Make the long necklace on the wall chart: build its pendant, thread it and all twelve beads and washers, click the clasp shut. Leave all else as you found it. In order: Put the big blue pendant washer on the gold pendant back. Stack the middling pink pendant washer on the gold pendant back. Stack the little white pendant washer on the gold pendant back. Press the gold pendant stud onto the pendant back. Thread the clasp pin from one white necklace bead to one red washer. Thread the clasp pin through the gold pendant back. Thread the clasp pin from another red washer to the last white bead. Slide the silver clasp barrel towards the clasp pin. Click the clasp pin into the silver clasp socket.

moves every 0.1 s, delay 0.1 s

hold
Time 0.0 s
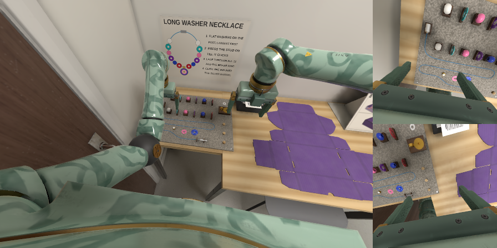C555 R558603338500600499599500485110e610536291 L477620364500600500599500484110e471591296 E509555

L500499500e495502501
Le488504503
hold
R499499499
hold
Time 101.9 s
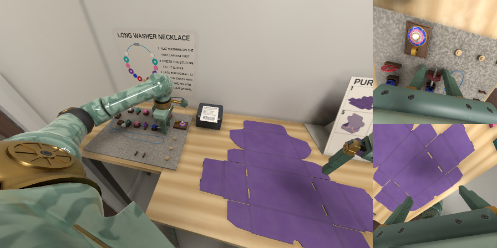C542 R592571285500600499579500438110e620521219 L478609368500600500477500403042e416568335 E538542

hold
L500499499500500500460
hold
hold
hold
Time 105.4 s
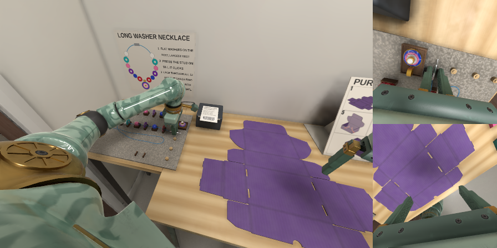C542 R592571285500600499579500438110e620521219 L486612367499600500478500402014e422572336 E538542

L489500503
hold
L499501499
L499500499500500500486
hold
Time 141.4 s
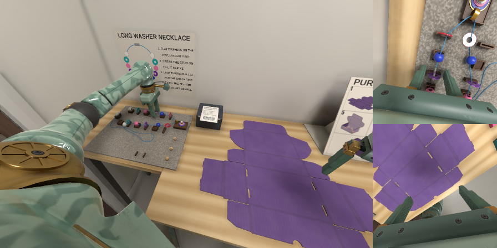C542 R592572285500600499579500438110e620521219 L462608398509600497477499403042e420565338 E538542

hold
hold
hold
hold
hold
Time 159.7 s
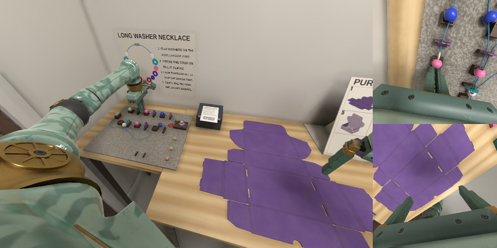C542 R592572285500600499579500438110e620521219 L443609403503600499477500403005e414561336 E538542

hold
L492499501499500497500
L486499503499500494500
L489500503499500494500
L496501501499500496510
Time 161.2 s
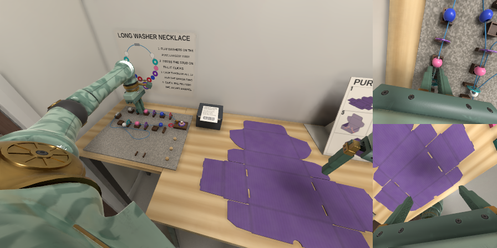C542 R592572285500600499579500438110e620521219 L442609403513599496477499403014e413561336 E538542

L500499499
L500499499501500500487
hold
hold
hold
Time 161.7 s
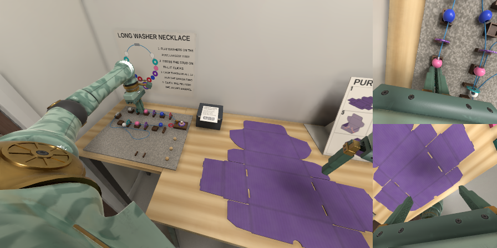C542 R592572285500600499579500438110e620521219 L442609403513599497477500403004e413561336 E538542

L500499500500500503500
L501497500502500509500
L498496500502500510500
L491497501
L489499502
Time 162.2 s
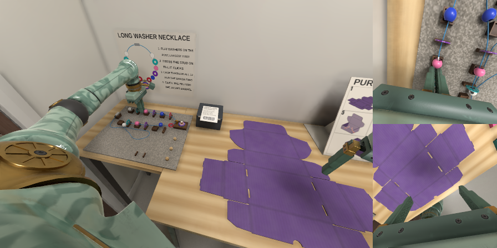C542 R592572285500600499579500438110e620521219 L442608403503600499477499403004e414561336 E538542

L493501501501500501500
L498501500501500501510
L500500499500500501509
hold
L500500500
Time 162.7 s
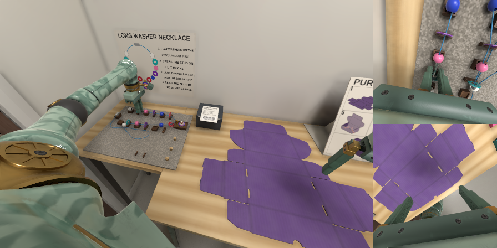C542 R592572285500600499579500438110e620521219 L439609403502600499477499403013e413561336 E538542

hold
hold
hold
L506500498499500493500e500504499
L512500497498500488500
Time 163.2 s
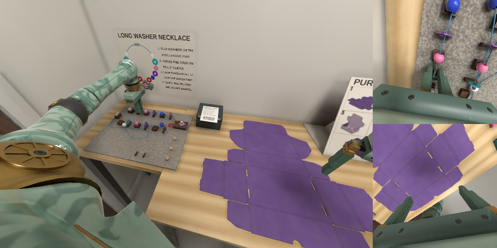C542 R592572285500600499579500438110e620521219 L440609403503600499477499403013e413561336 E538542

L509500497498500491500
L503499499
L500499500500500499500
hold
hold
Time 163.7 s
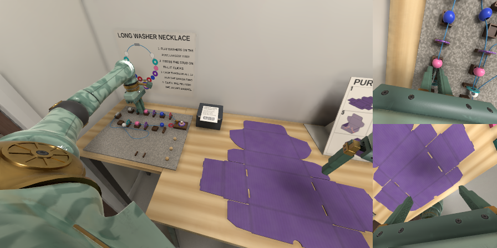C542 R592572285500600499579500438110e620521219 L443609403513599497477500403013e413562336 E538542

L500499499500500500487
hold
hold
hold
hold
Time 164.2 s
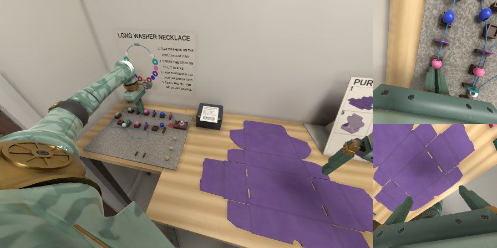C542 R592572285500600499579500438110e620521219 L443609403513599497477500403005e413562336 E538542

L499498500501500503500
L497497500501500506500
L492498501
L489499502
L491500502
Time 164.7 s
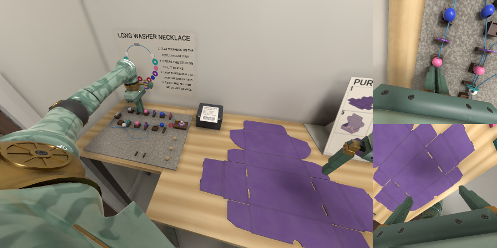C542 R592572285500600499579500438110e620521219 L441608403508600497477499403005e413561336 E538542

L497501501501500501510
L500501500501500501509
hold
hold
hold
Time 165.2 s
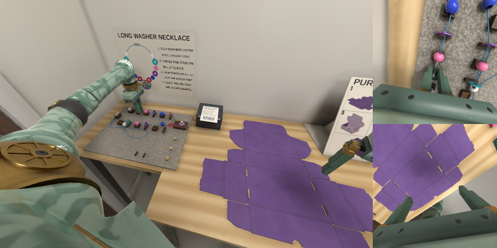C542 R592572285500600499579500438110e620521219 L439609404507600498477500403014e413561336 E538542

hold
hold
L506500498499500497500
L512500496498500494500
L510500497499500495500
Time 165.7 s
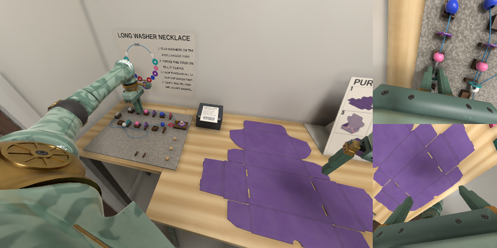C542 R592572285500600499579500438110e620521219 L441609403510599497477500403014e414562336 E538542

L503500499
L500500500
hold
hold
L500500499500500500487
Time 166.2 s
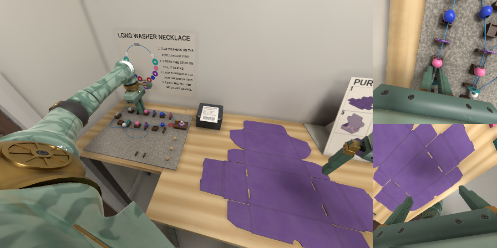C542 R592572285500600499579500438110e620521219 L443609403513599497477500403014e414562336 E538542

hold
hold
hold
L499499500
L494498501500500499500
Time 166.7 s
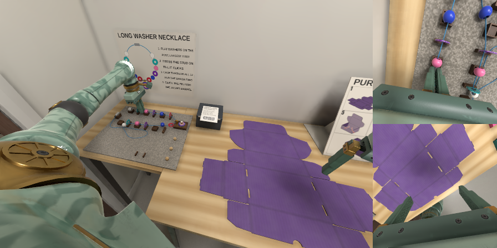C542 R592572285500600499579500438110e620521219 L443609403513599497477500403004e413562336 E538542

L491497501
L493498501
L497500500500500501518
hold
hold
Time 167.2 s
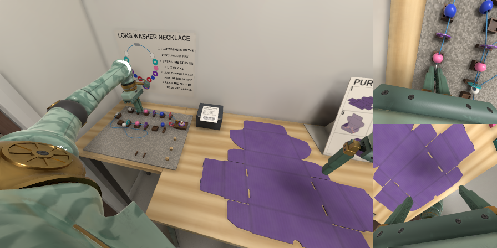C542 R592572285500600499579500438110e620521219 L440609403514599496477500403022e413561336 E538542

hold
hold
hold
hold
hold
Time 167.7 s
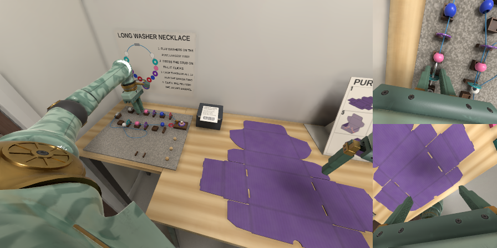C542 R592572285500600499579500438110e620521219 L440609403513599496477500403022e413561336 E538542

hold
hold
hold
hold
hold
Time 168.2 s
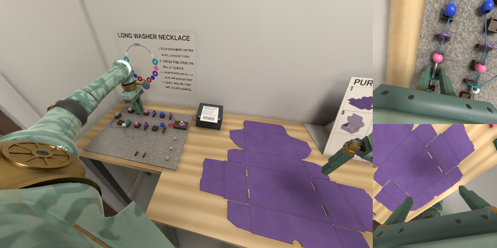C542 R592572285500600499579500438110e620521219 L440609403513599496477500403022e413561336 E538542

hold
hold
hold
hold
hold
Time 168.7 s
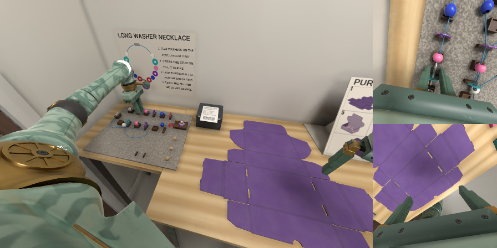C542 R592572285500600499579500438110e620521219 L440609403513599496477500403022e413561336 E538542

L507500499501500503491
L512500498501500505500
L510500498501500504500
hold
hold
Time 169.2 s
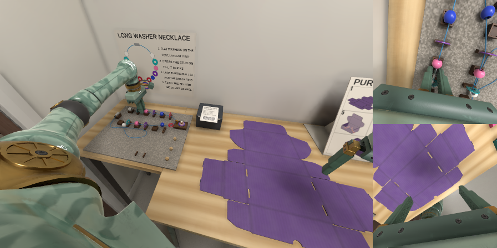C542 R592572285500600499579500438110e620521219 L444609403508600498477500403013e414562336 E538542

hold
L499499499500500500487
hold
hold
L500500500
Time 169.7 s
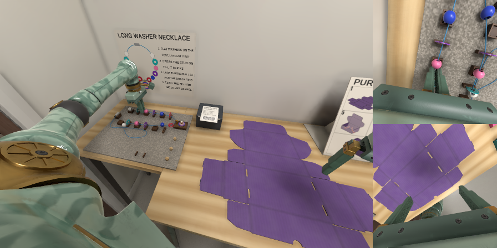C542 R592572285500600499579500438110e620521219 L443609403508600498477500403005e414562336 E538542

L496499501
L488497502500500498500
L486496503
L492499501
L498500500500500500537
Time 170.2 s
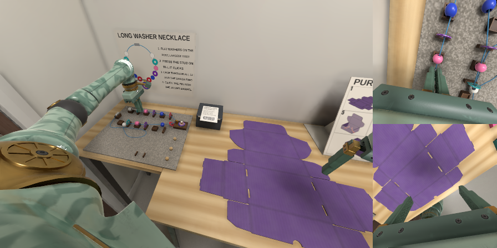C542 R592571285500600499579500438110e620521219 L439608404510599498477500403005e413561336 E538542

hold
hold
hold
hold
hold
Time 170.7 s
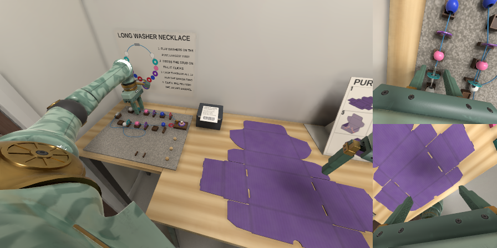C542 R592572285500600499579500438110e620521219 L439608404510599498477500403042e413561336 E538542

hold
hold
hold
L489501502
L480503504
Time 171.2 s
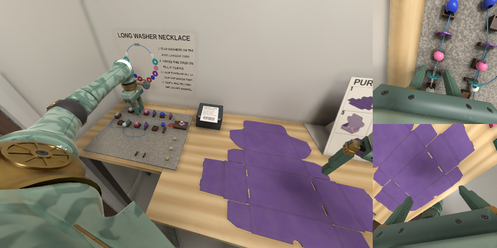C542 R592572285500600499579500438110e620521219 L439609404510599498477500403042e413561336 E538542

L484502503
L494500501500500501500
hold
hold
hold
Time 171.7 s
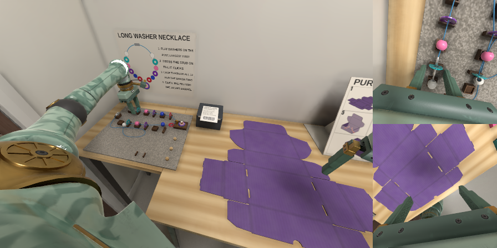C542 R592572285500600499579500438110e620521219 L434609405510599497477500403042e413561336 E538542

L499500499500500500460
hold
hold
hold
hold
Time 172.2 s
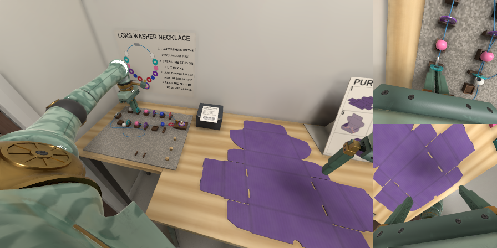C542 R592572285500600499579500438110e620521219 L434609405510599497477500403004e413561336 E538542

hold
hold
hold
L499497500501500503500
L498496501501500506500
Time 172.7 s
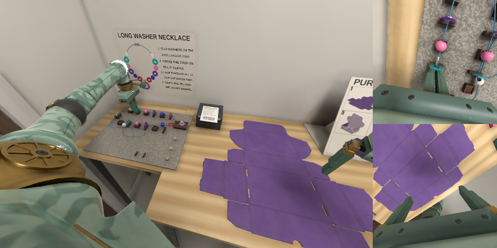C542 R592572285500600499579500438110e620521219 L433609405509600497477500403004e413560336 E538542

L494496501
L490498502
L491500502500500499500
L496501501500500499510
L499501500500500499509
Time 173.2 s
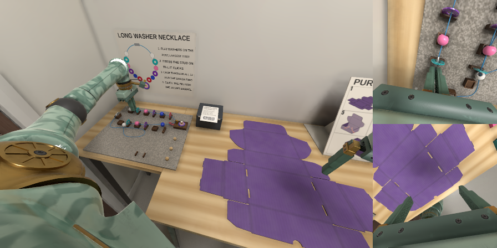C542 R592571285500600499579500438110e620521219 L430609406505600498477499403004e413560336 E538542

hold
hold
hold
hold
hold
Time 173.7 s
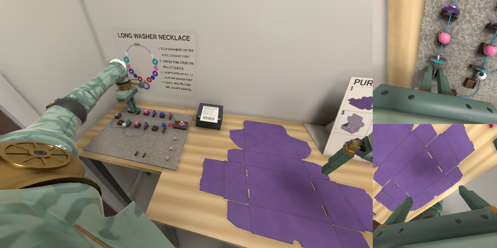C542 R592572285500600499579500438110e620521219 L430609406506600498477499403013e413560336 E538542

hold
L507500497500500498500
L512500496499500496500
L509500497
hold
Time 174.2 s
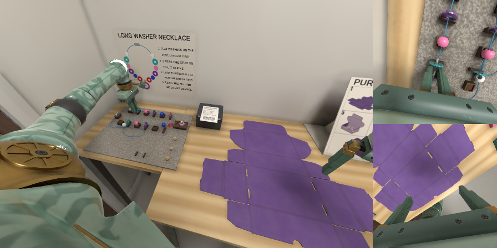C542 R592572285500600499579500438110e620521219 L433609405509600497477499403013e413560336 E538542

hold
L500499500500500499487
hold
hold
L500500499
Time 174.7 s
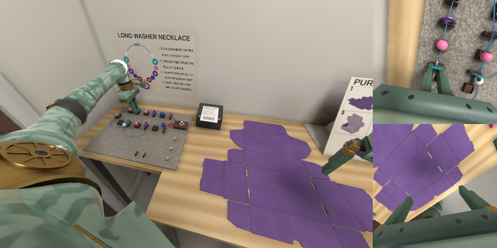C542 R592572285500600499579500438110e620521219 L434609405510599497477499403013e413560336 E538542

hold
hold
hold
L499498500500500501500
L498497500501500502500
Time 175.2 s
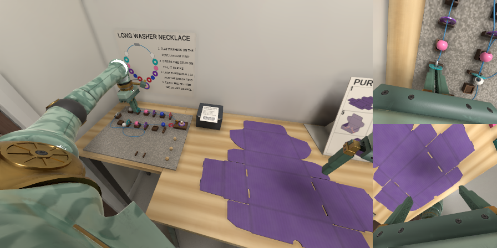C542 R592572285500600499579500438110e620521219 L434609405510599497477500403004e413560336 E538542

L493497501501500502500
L489498502
L491500502500500502500
L497501500501500504510
L500501499501500503509
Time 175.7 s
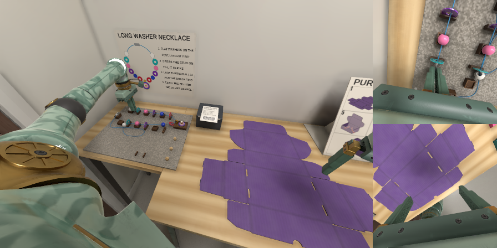C542 R592571285500600499579500438110e620521219 L430609406506600498477499403004e413560336 E538542

hold
hold
L501499500
L506500498499500497500
L511500497499500494500
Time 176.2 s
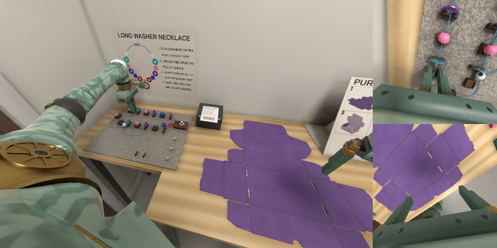C542 R592572285500600499579500438110e620521219 L431609406505600498477500403013e413560336 E538542

L508500498
L503500499
hold
L500500499500500500487
hold
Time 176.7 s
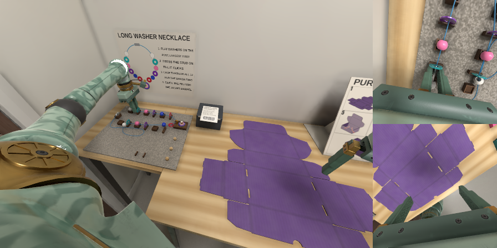C542 R592572285500600499579500438110e620521219 L434609405510599498477500403013e412560336 E538542

hold
hold
L499499500
L496498501499500499500
L493497501499500498500
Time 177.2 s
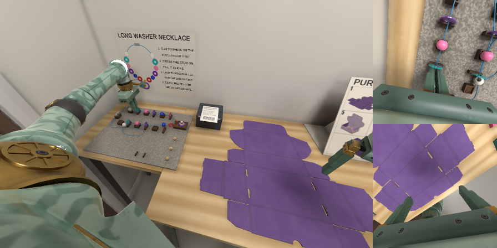C542 R592572285500600499579500438110e620521219 L433609405510599498477500403005e413560336 E538542

L494498501500500500500
L497500500501500503510
L500501500501500502509
hold
L500499499500500500500
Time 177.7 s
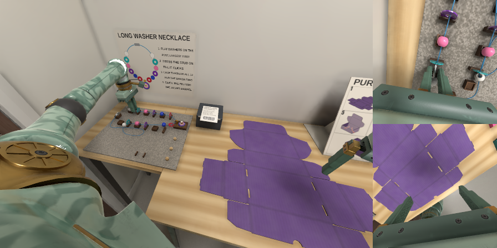C542 R592572285500600499579500438110e620521219 L431609406509600498477500403014e413560336 E538542

L500499499
hold
hold
hold
hold
